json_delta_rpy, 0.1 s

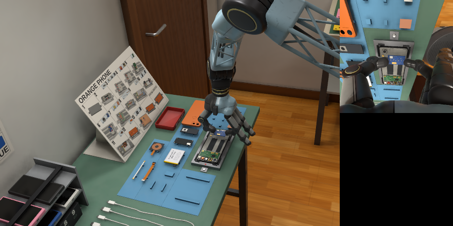R 676 -272 39, 2 7 -100, -100 4 -2, 36, tips 0 -31 158, 30 114 166, 0 28 160, -30 113 167. Camera 310 882 1034, 36 -73 -59, -93 -36 -12

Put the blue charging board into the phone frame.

{"arm": {"position": {"x": -0.6, "y": -2.0, "z": -4.6}, "rotation": {"roll": 0.0, "pitch": -0.6, "yaw": 0.0}, "grip": 0.22}}
